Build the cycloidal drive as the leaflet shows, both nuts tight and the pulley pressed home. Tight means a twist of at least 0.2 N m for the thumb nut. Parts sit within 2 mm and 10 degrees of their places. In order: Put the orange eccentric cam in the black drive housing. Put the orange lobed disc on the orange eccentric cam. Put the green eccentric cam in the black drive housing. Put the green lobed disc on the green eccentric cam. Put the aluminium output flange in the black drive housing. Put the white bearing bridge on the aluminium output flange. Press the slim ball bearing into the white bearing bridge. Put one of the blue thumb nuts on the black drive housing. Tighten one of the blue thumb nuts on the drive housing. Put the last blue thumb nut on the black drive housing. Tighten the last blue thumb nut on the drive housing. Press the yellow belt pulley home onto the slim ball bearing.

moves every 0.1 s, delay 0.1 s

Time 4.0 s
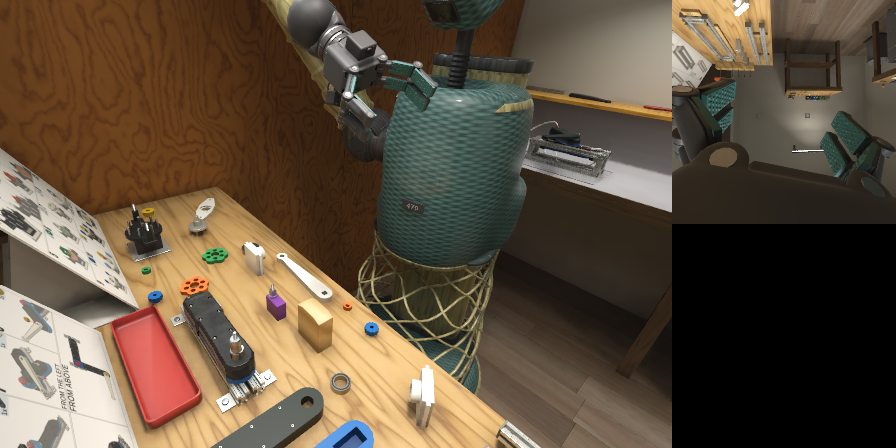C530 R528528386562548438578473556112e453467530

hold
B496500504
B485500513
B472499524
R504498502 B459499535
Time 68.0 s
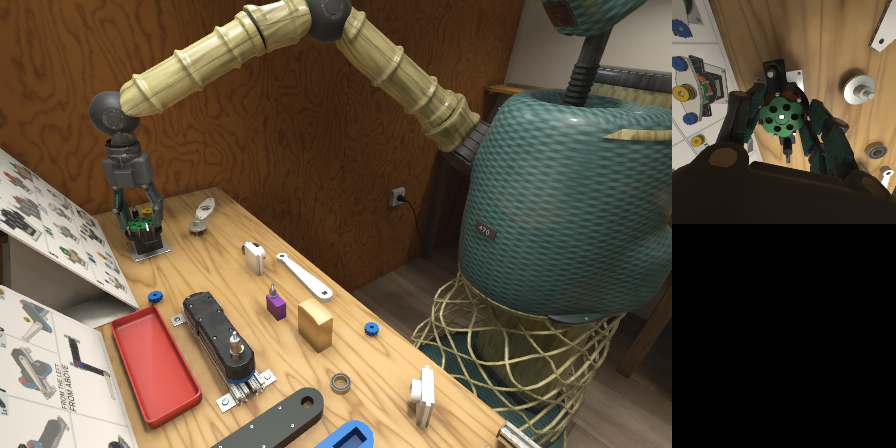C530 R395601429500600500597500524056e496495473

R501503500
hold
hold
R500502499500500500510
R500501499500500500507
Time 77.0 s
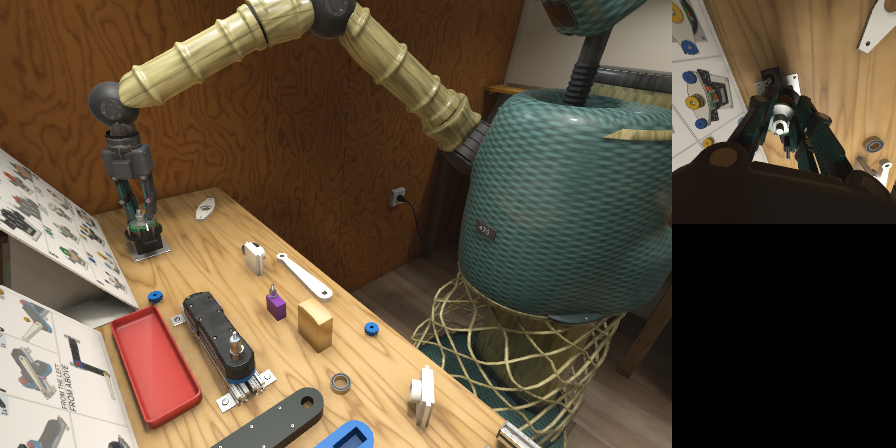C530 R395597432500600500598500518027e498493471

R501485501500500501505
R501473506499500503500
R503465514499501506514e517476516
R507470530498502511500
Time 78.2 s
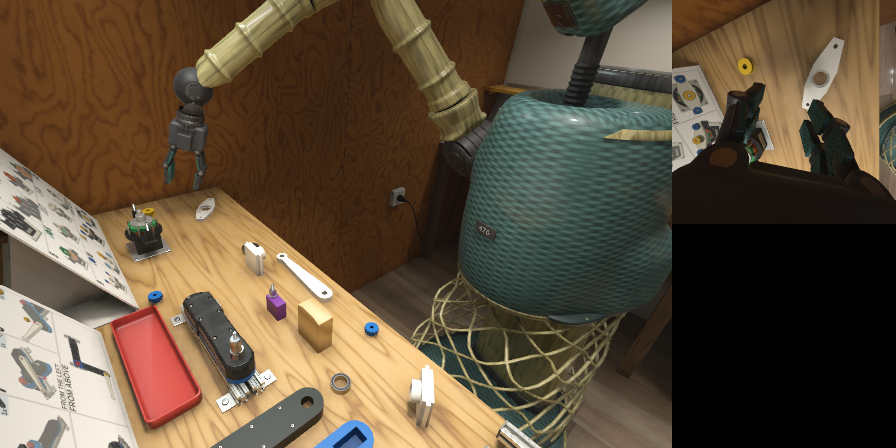C530 R409593468479598497597521510058e517471496

R512531519502502486500
R508523511502501491500
R503515504501501495500
R502506501
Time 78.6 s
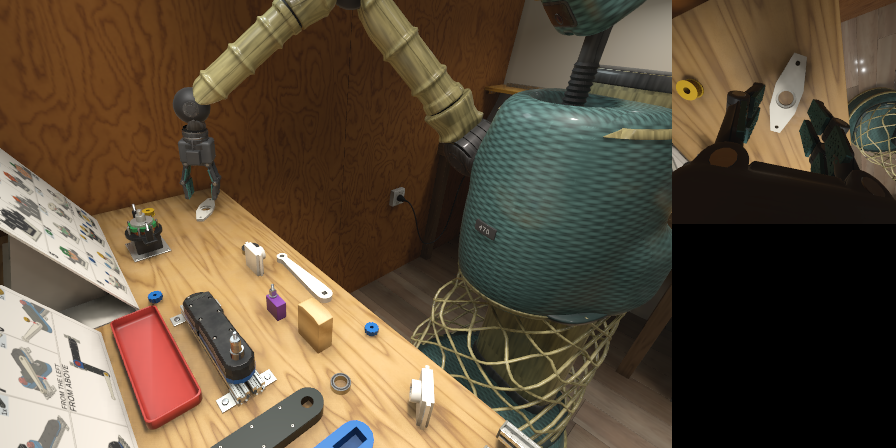C530 R414607477498600500600502508058e509478500

R501502500
R500500500
hold
hold
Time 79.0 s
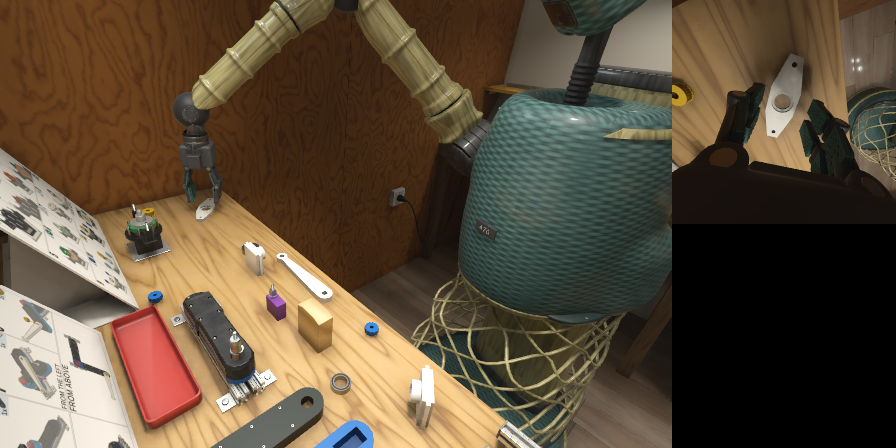C530 R414609478500600500600500507058e508479500

hold
R500503499
R500508499
R500513499
R500516499
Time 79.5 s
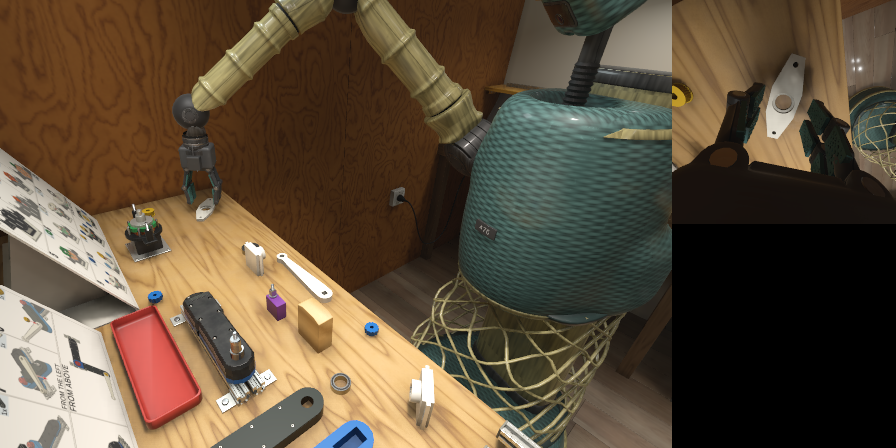C530 R414610478500600500600500507058e507480499

R500513500
R500508500
hold
R500501499
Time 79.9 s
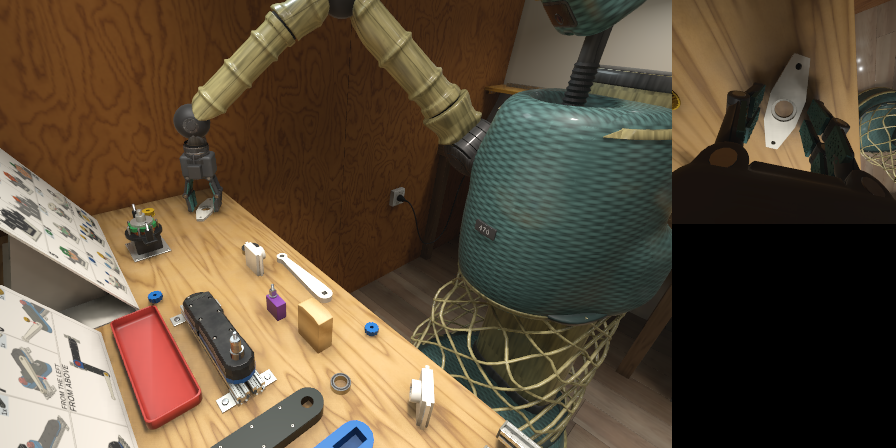C530 R414616478500600500600500507058e505482498

R500500499500500500460
R501500500500500500460
R501500500500500500460
R500499500500500500490
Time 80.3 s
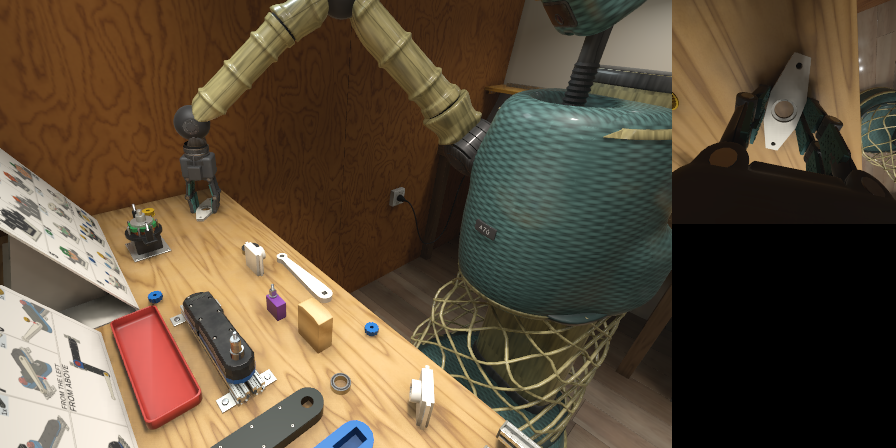C530 R414616478500600500600500507043e505483498

R500499499500500500490
R500500500500500500490
Re500501504
hold
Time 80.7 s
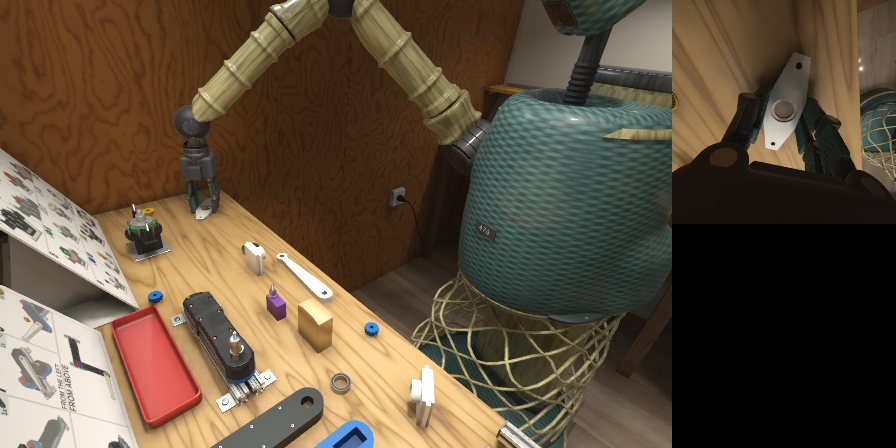C530 R414616478500600500600500507043e505483498

hold
hold
hold
R501494499
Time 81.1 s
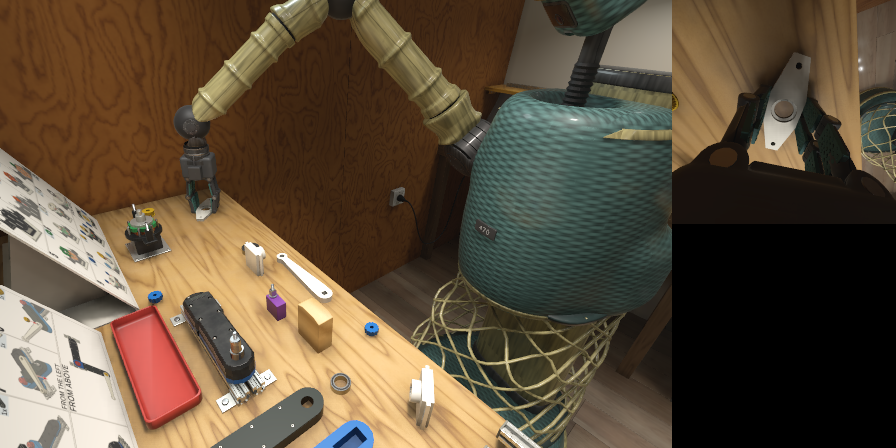C530 R414616478500600500600500507043e505483499

R500487499500499500500
R499475496500497503500
R496466491500494506500
R493460484500492510500e521480501
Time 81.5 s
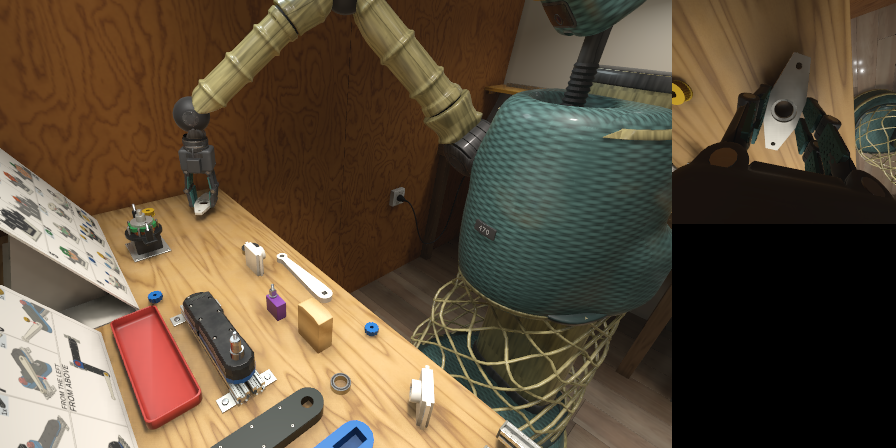C530 R413609477497600500599503510043e507480499

R491461478500490512500
R490464474499489513500
R488468470499489514500
R485472465500489514500
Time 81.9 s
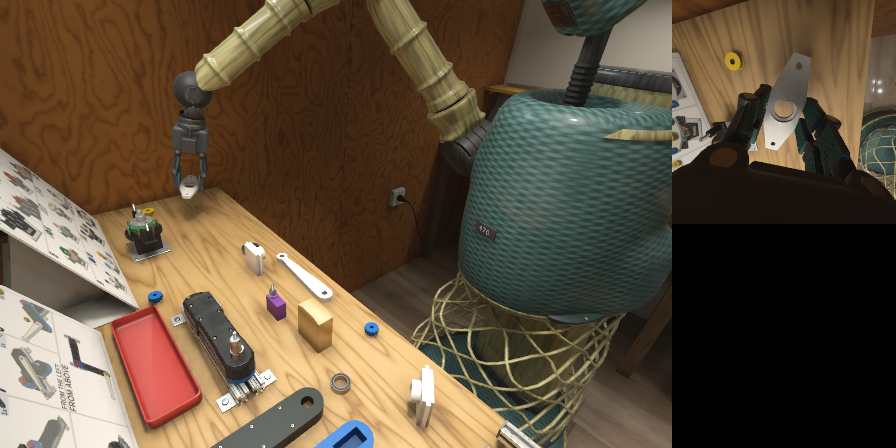C530 R409593467480598497595520525043e516472498

R484477459501489511500
R483485456502489502500
R483492456503489494500e477519486
R483500458504489489500e469528485
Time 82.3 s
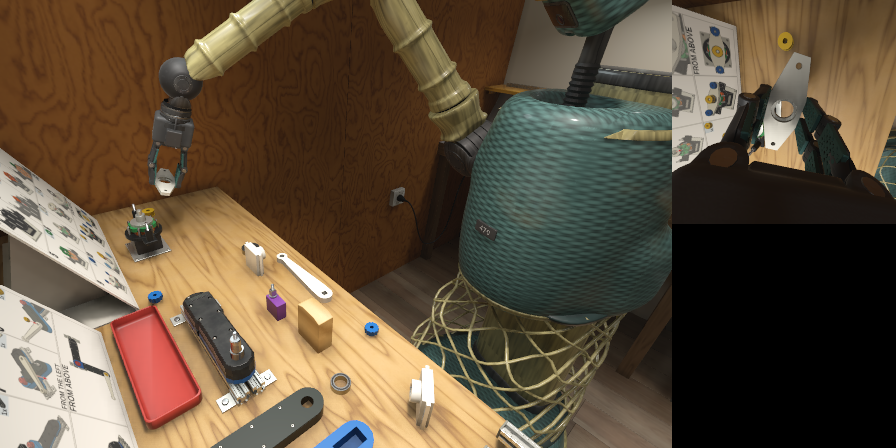C530 R402584449471596495587528541043e518470491

R484505460504489487500
R486507462503490488500
R487507466503491489500
R487507470502492491500
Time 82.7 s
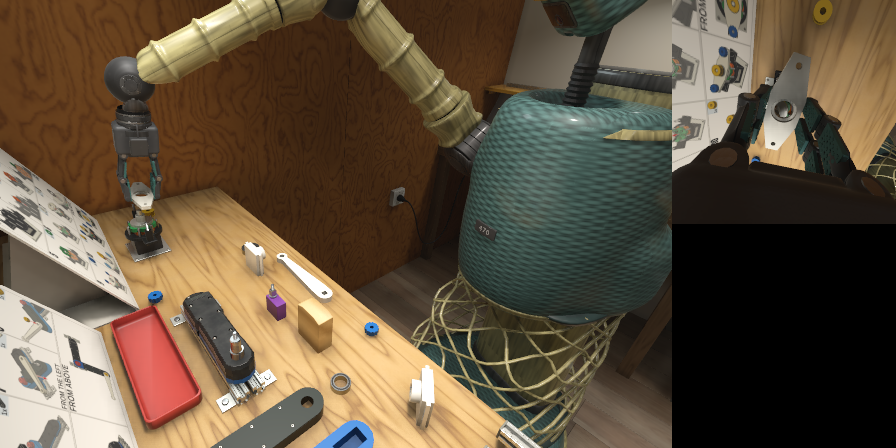C530 R395586433490599498583510555043e504483482

R488507474502494493500
R492506483501496496500
R496503491500497498500
R498501496
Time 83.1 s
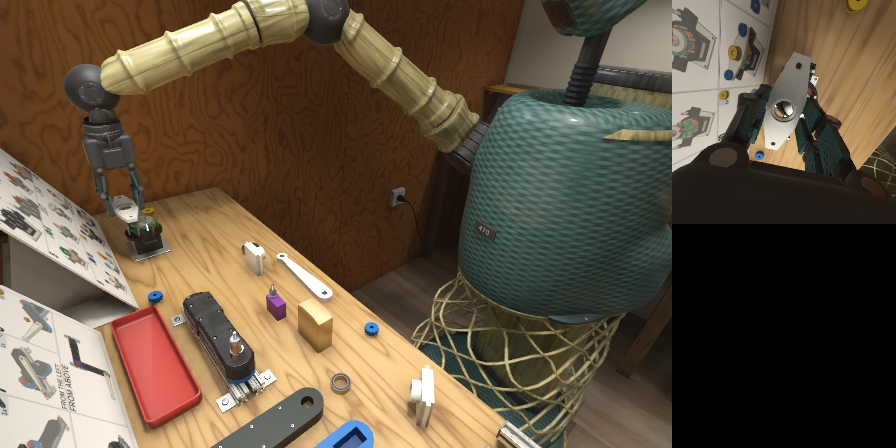C530 R391589423500600500578500562043e495496473

R499501498500499500500
R499501498
hold
hold
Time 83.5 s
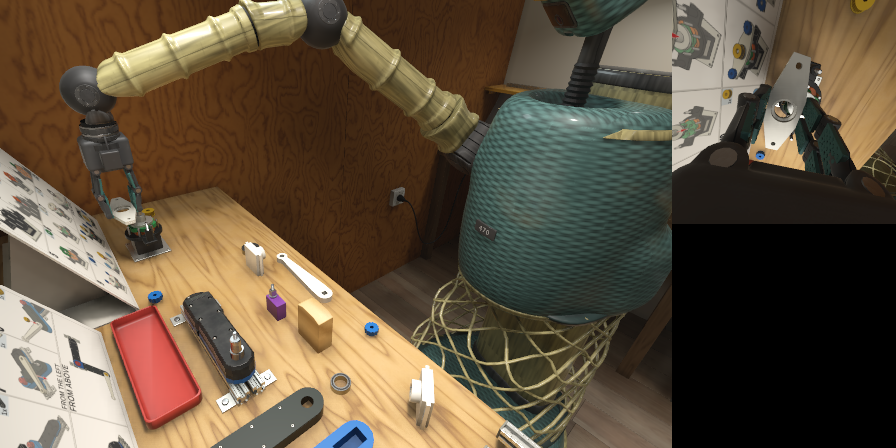C530 R390589422500600500577500563043e494498472

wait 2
R503500502
R507501505
R511501508
R512502510
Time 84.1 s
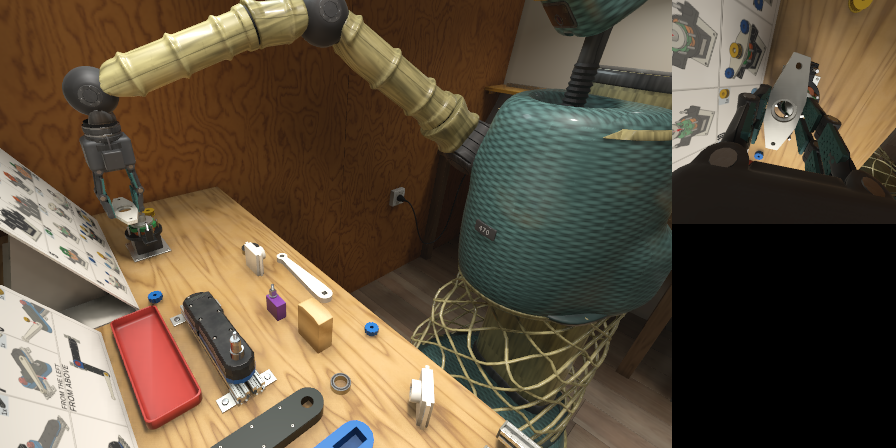C530 R391590423500600500577500563043e495496473

R510502508
R507501505e501496509
R504501502500500499500e499499506
hold
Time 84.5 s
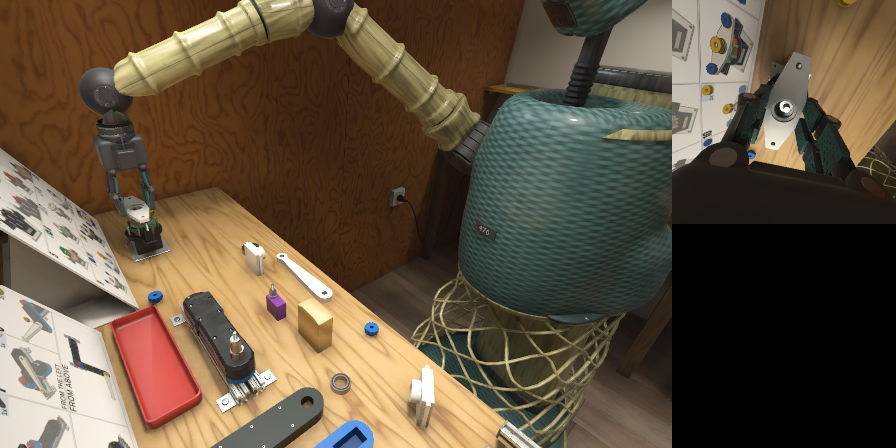C530 R395590427500600500577500563043e497493477

hold
hold
hold
R500501500
R500503500
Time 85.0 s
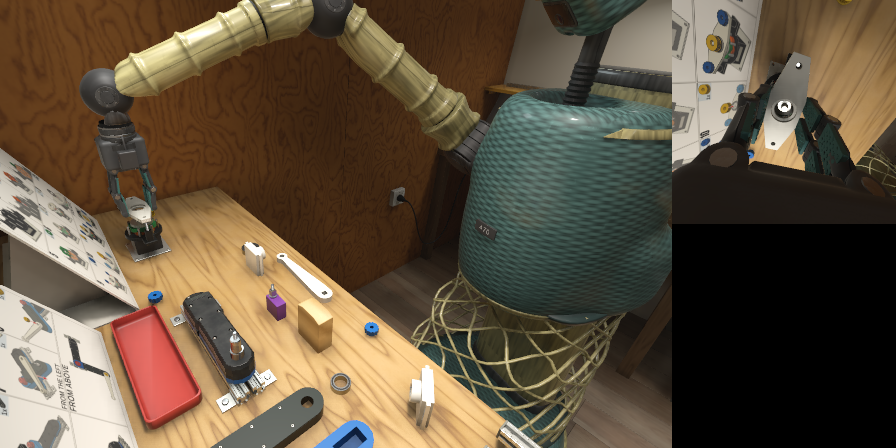C530 R396591427500600500577500563043e497493477

R500505500
R500505500
R501505500
R501505500
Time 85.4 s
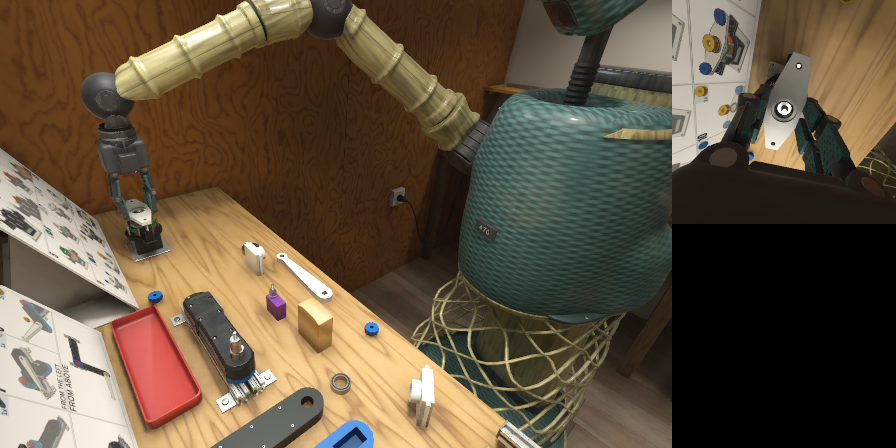C530 R395593427500600500577500563043e496493477

R500505500
R500504500
R500504500
R500504499
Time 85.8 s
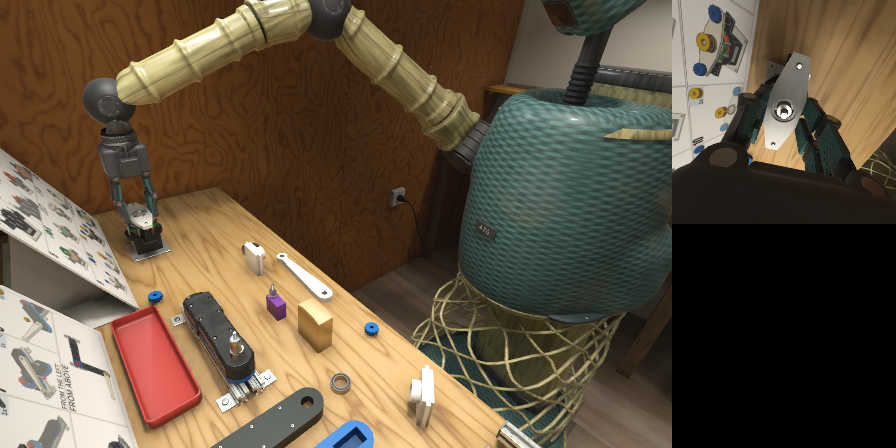C530 R396595427500600500577500563043e496494477

R501505499
R501505500
hold
R500502500
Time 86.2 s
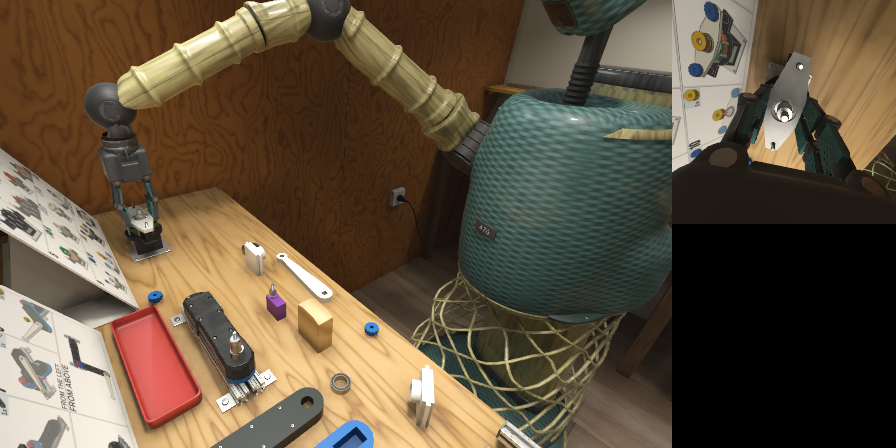C530 R396597427500600500577500563043e496495476

hold
hold
R500501500500500500510
R500500500500500500506
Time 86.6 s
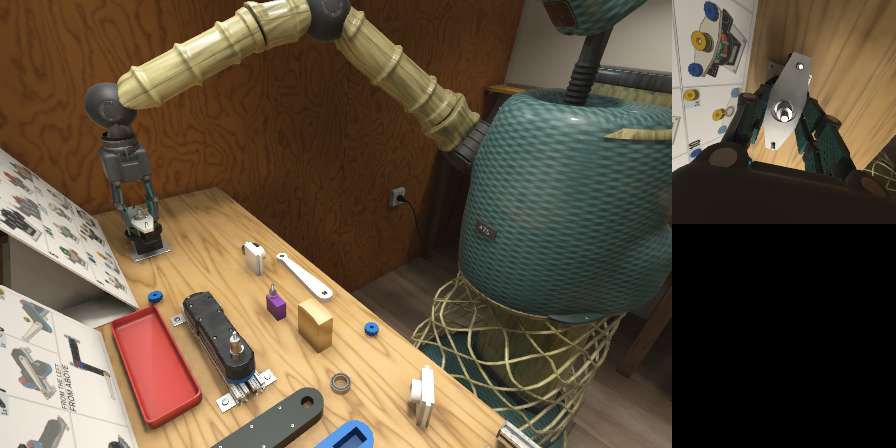C530 R396597427500600500577500563043e495495476

hold
hold
hold
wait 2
R501493500
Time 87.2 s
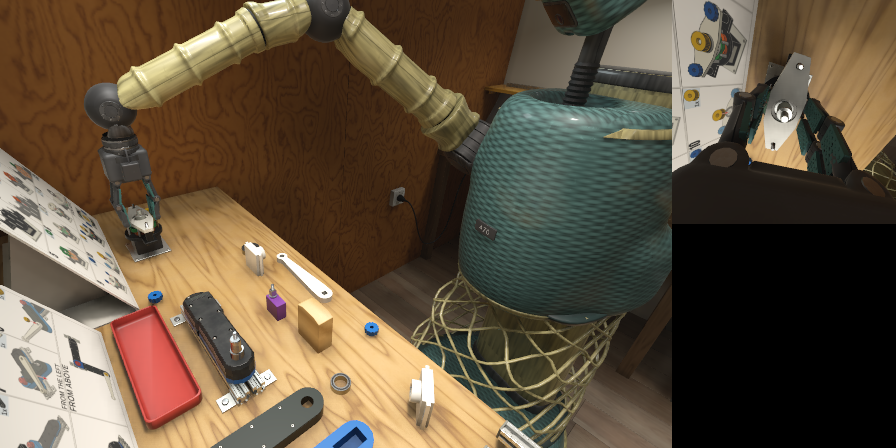C530 R396597427500600500577500563050e495495476

R501485500
R502472498500497501500
R506463494499494503500
R516461484497490506500e521473510
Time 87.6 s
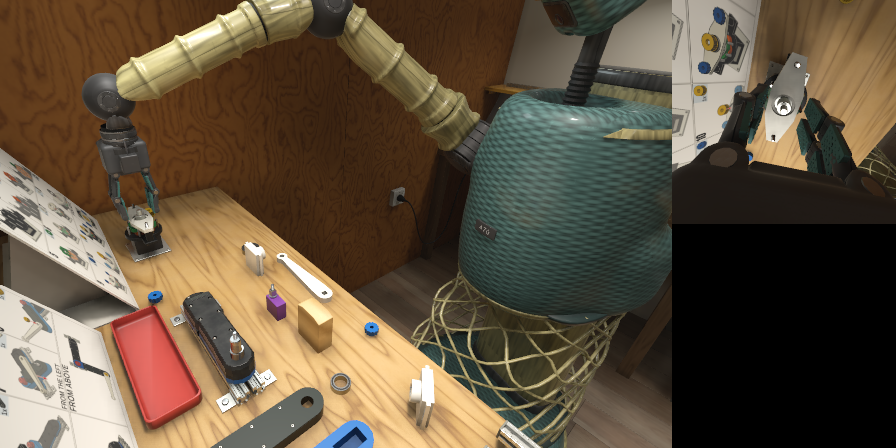C530 R396591427500600500576500565050e497492477

R527465475497487509500e527468511
R533473469497486510500
R537480465496486511497
R539486464496485511500
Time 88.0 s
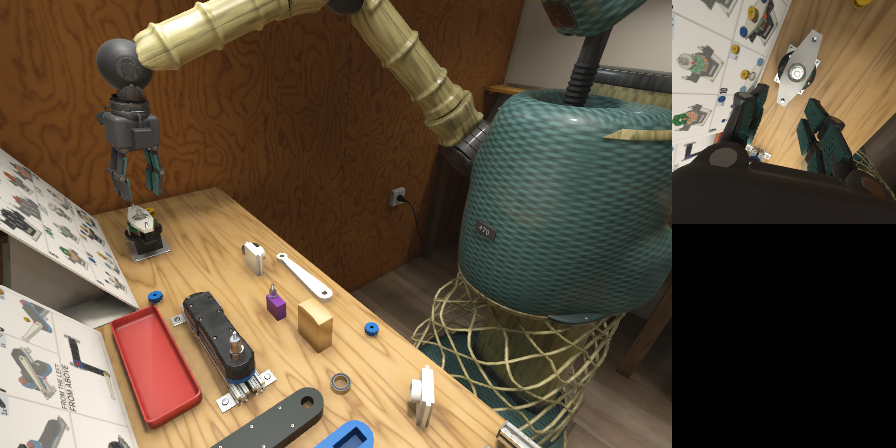C530 R406576417488599494563512577050e509479480

R540488465496485511500
R540491465496486511500e528477503
R541493464497486510500e526480500
R542494465498486508500e525483495
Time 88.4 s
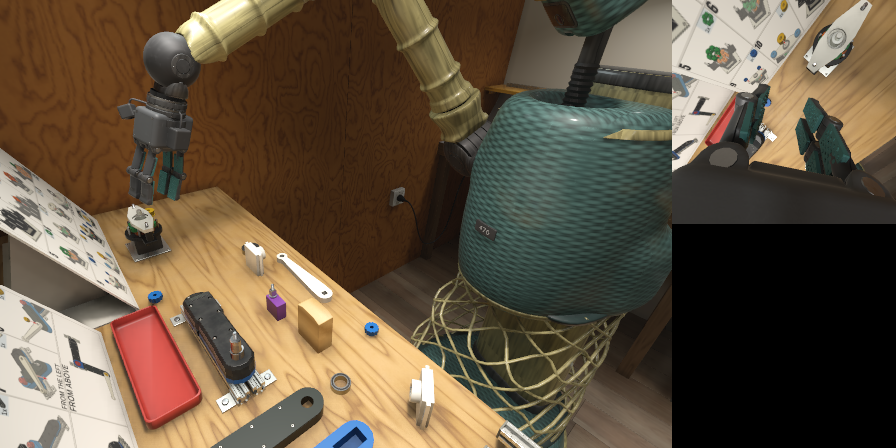C530 R423571402473595485542526587047e522467481

R543495464499486507500e523485492
R543497466501487505500e519489491
R543499466503486502500e515492489
R543501466503486501500e513494488
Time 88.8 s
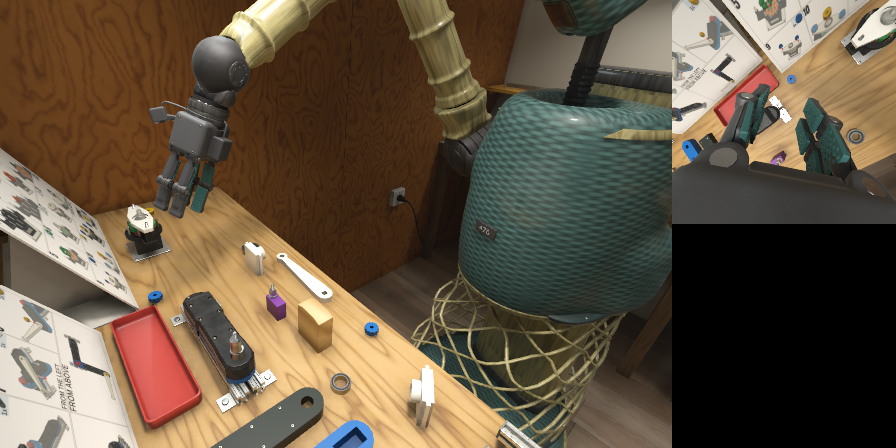C530 R441569387466591478520530593047e533460477

R543502466503486502497e513494487
R545503467503486502500e512495486
R544504467503487502500e512496485
R544507468503487502500
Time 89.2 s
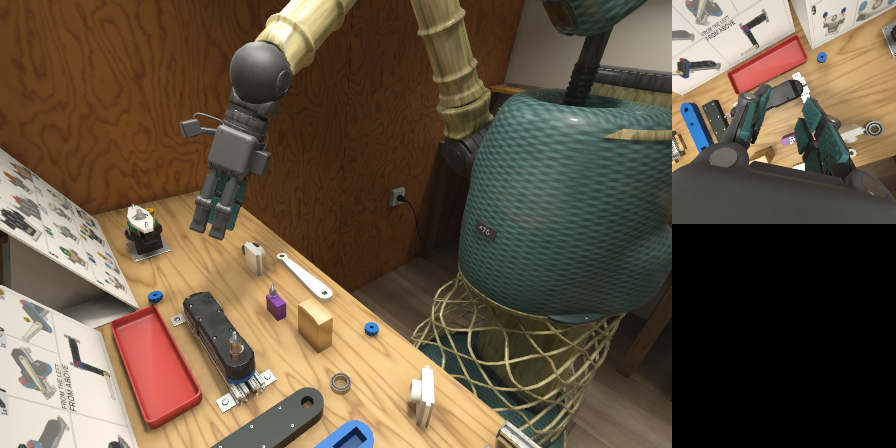C530 R460570372468592475499526597044e539457471

R544510468503486501500
R544513469505486499500
R543515470508486497500
R542519471509486494500e486513480
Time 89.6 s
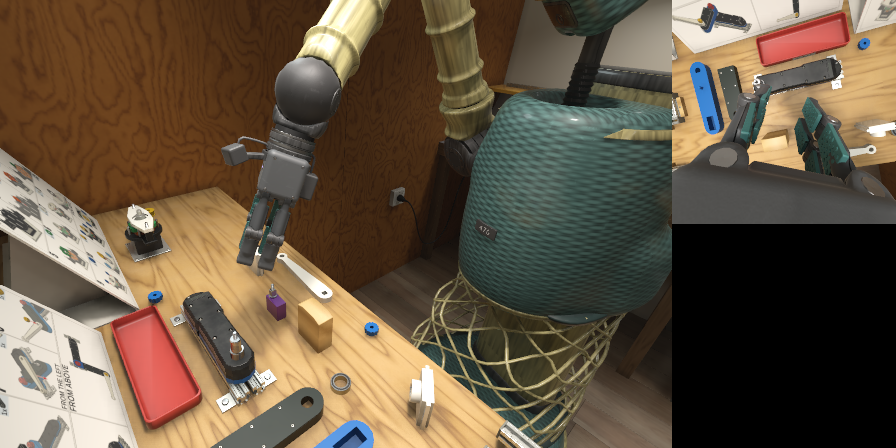C530 R479574359471592475479519596044e544457462

R541522472510486493500e479518479
R537528475510486492500
R535532477510486492500
R532537480510486492500
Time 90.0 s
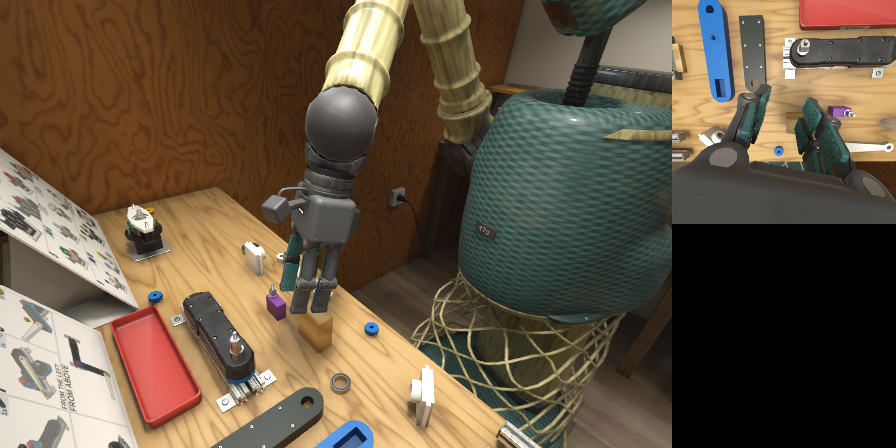C530 R497583347484597484460508591044e538463452

R527540483510487492500
R519540488508488493500
R511535493505490495500e479526481
R506525497503493497500e484518489
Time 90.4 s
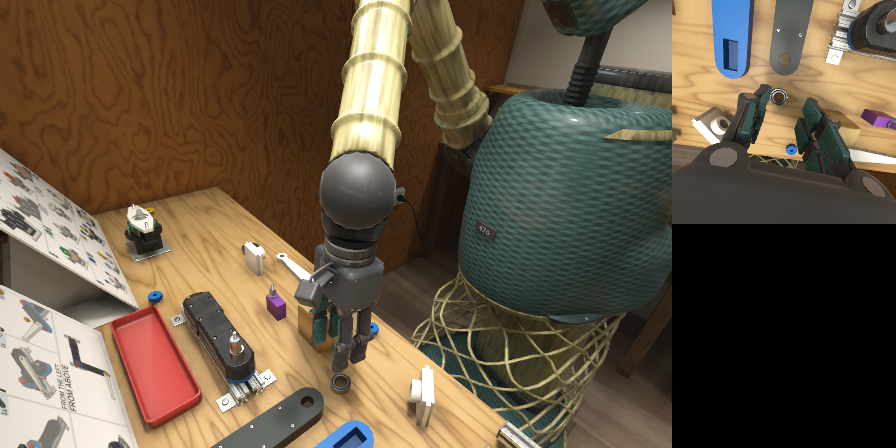C530 R508600339497600497443501582044e529475439

R502515499501496498500e491511494
R501507500e496505498
R500502500500499500500e498502500
R500500500
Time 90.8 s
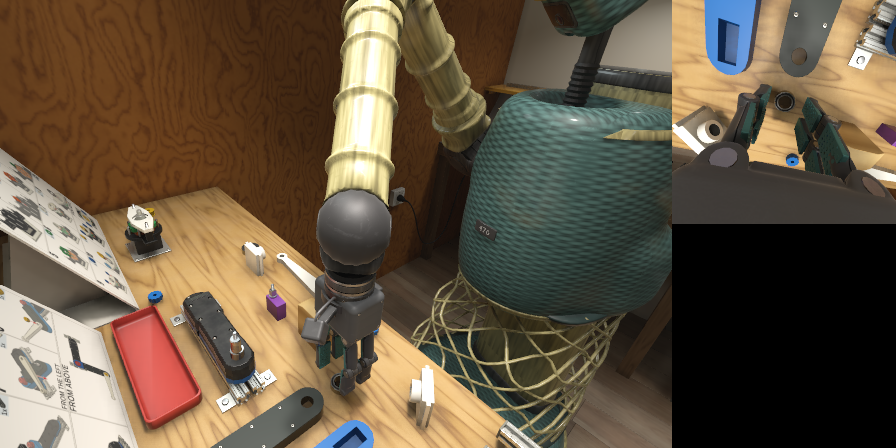C530 R510608339500600500438500578044e525480435

hold
hold
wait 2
R500503500
R499508501
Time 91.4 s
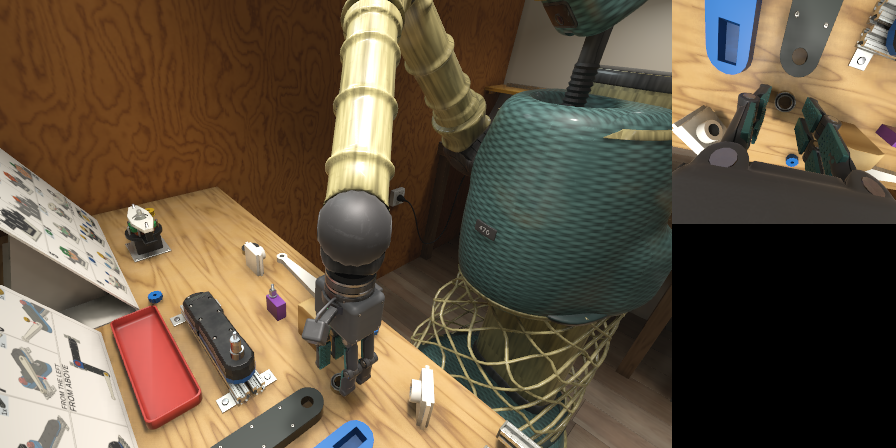C530 R510608339500600500437500578044e524481435

R499513501
R499515500
R500513500
R500508500
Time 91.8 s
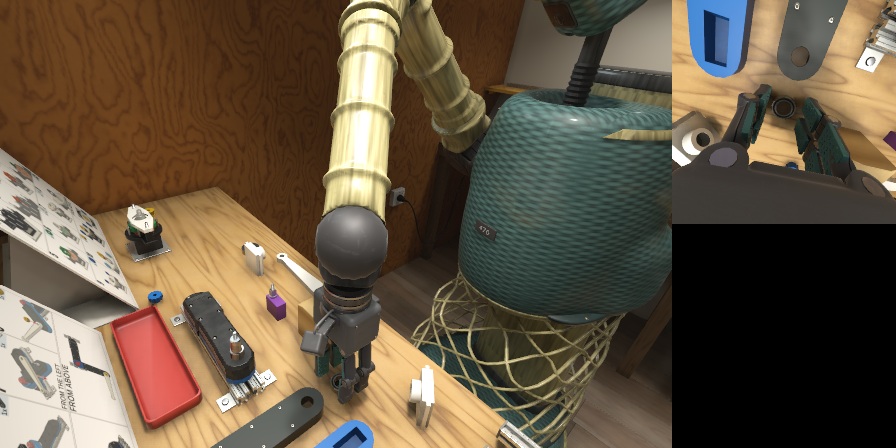C530 R509614339500600500437500578044e523483433

R500504500
hold
hold
R500500500500500500460
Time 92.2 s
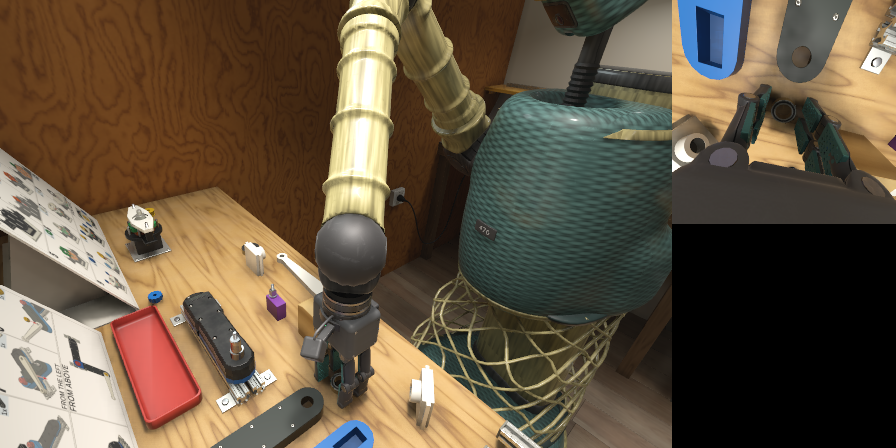C530 R509615339500600500437500578044e523484432

R500500500500500500460
R500500500500500500460
R500500500500500500470
hold
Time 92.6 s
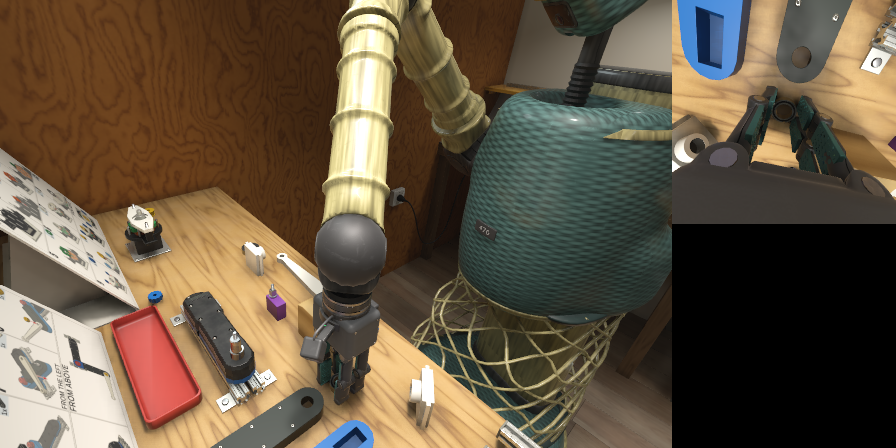C530 R509615339500600500437500578029e523484432

hold
R500494500
R500486500500500501500
R498473501498499503500e507486513
R494464502495499505500e511478521
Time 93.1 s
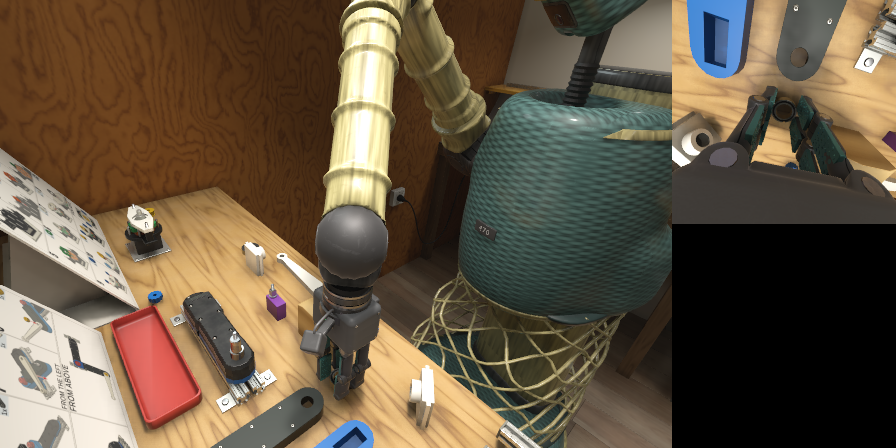C530 R509611339499600499437500578029e524482433

R485458508492498508500e515472529
R477458513491498511500e518469534
R470462518490498513500
R465467522490497513500
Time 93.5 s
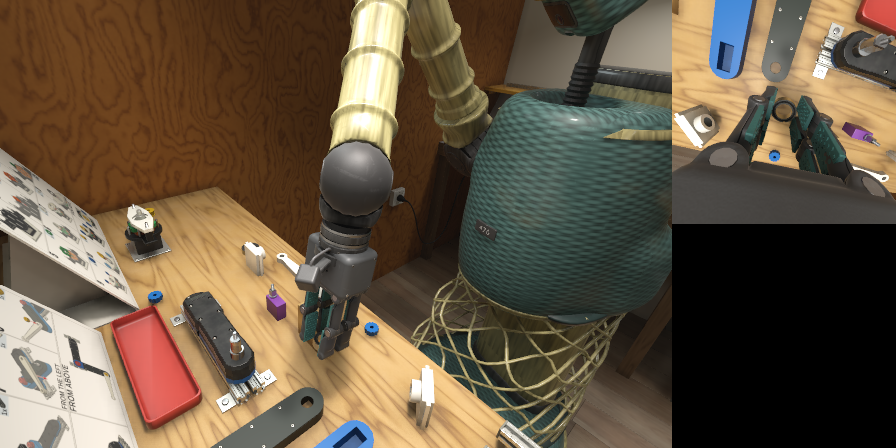C530 R502594343486598487435501576029e530471445

R462472526490497513500
R461476529492498512500
R461479530496498508500e503490530
R460482530500499505500e490498533
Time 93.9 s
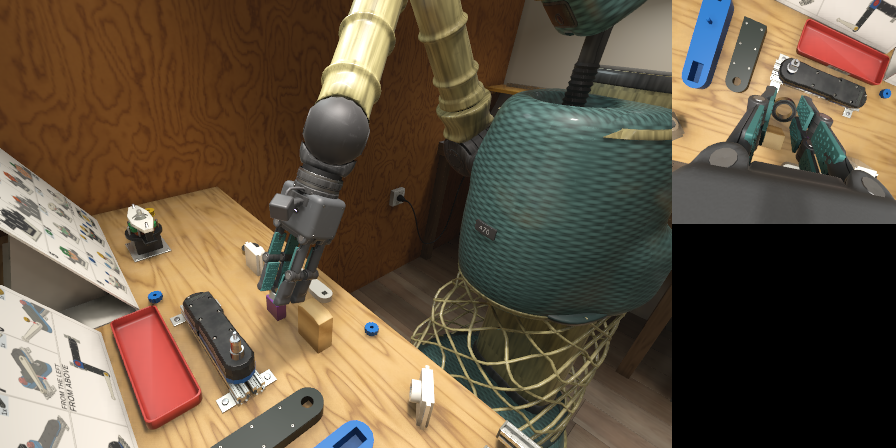C530 R485582354470592473432499573029e538461459

R458486532502499503500
R459487532502498502500
R461487532502498502500
R460489533502499502500
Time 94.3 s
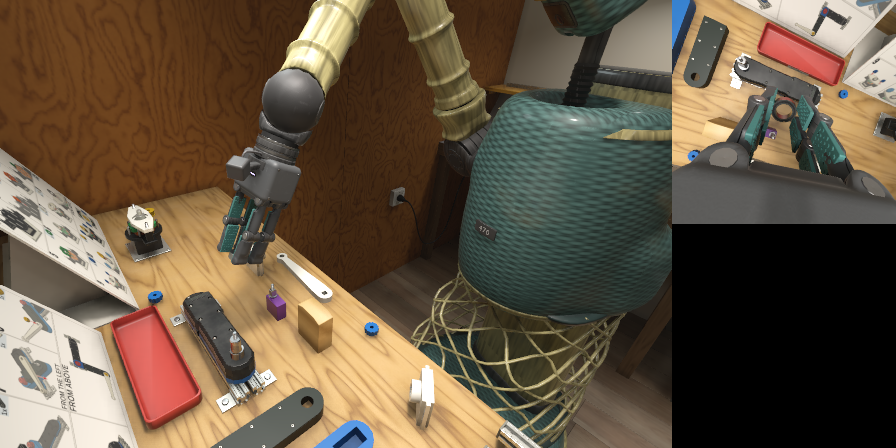C530 R468576368467591474430495571029e531462474

R460492533502498502500e482509531
R460493533502498502500e481511532
R459495535502499502500e484512529
R460496534502499502500
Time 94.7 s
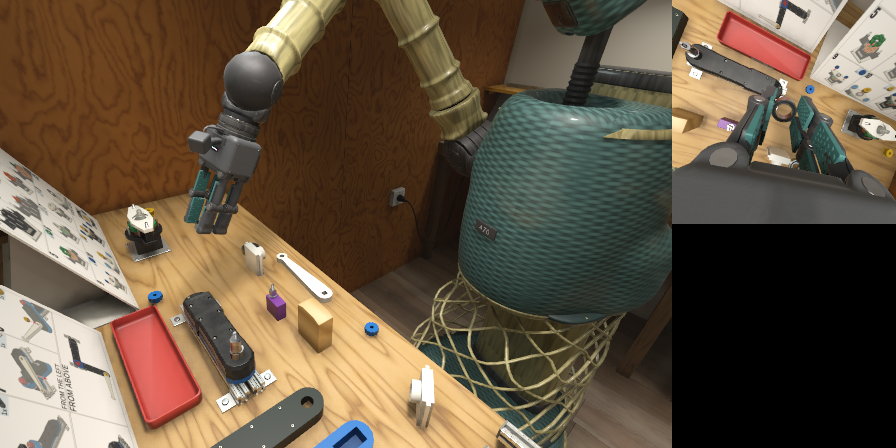C530 R450573383466591475428491569029e524465488

R460497533502498502500
R459499534502498502500
R459502534502498501500e483516523
R460504534503498500500e481519522
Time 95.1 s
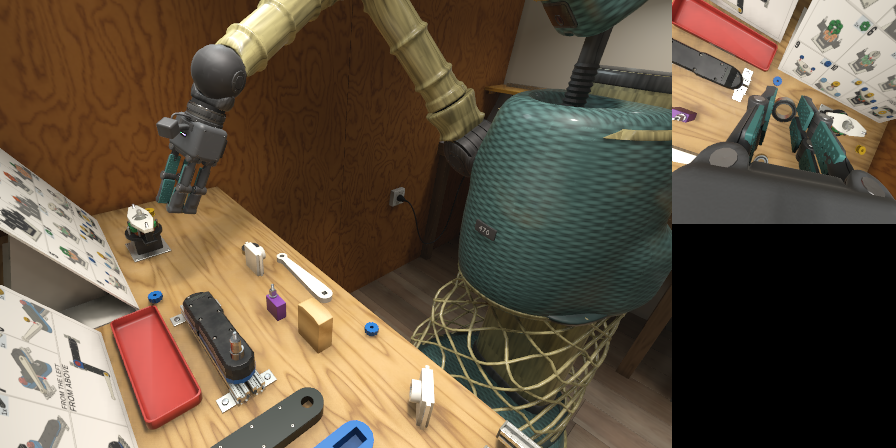C530 R432572397464591477426488566029e517471499

R460507533506499496500e477524517
R461510533508499492500
R462513531509498488500
R463515530510498486500
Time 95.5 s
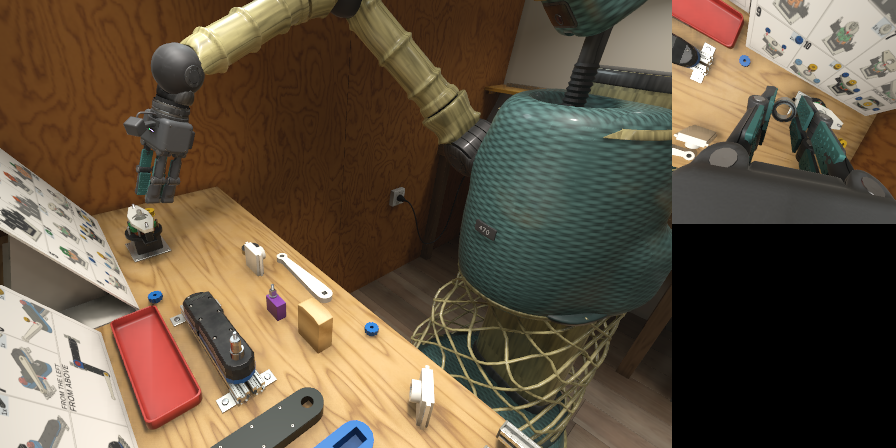C530 R415575412473595484423489563029e507482507

R464519529510498486500
R467522526509498486500e471536483
R472523521507498489500e475534483
R479522516505499492500e481527485
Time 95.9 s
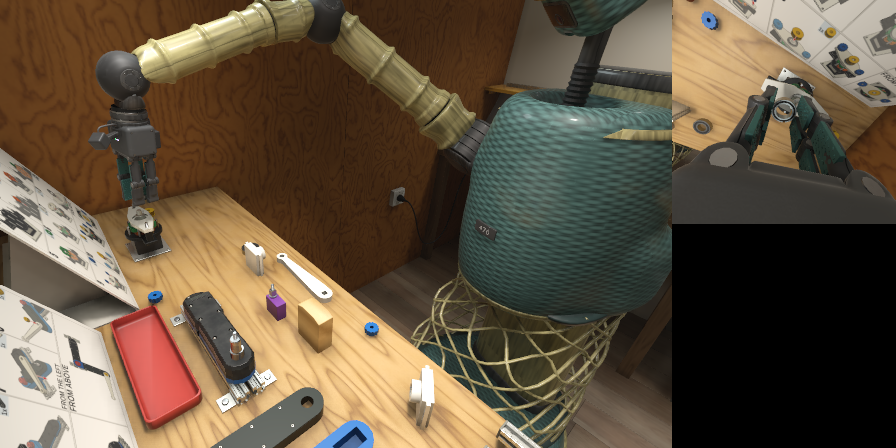C530 R400584424495600496420498559029e494497502

R489516508503500496500e489516491
R497510502e496506496
R501505499501500501500e499502499
R501502499e500501500
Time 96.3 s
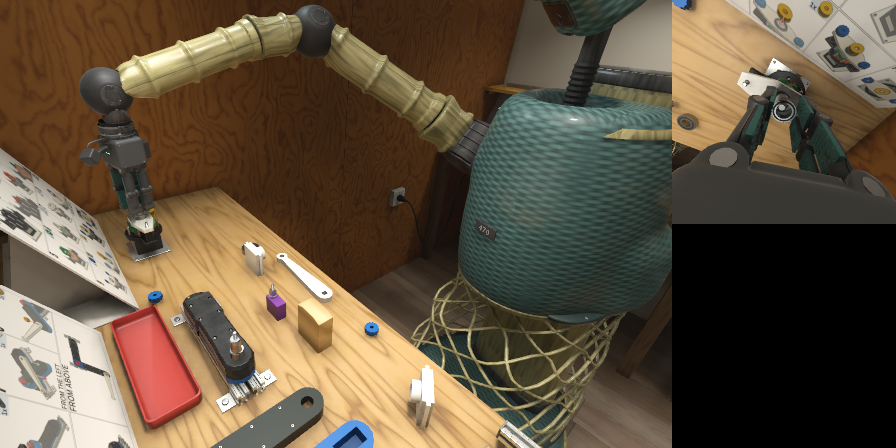C530 R395590428500600500419500559029e488505498

R500501499
hold
R501500500
hold
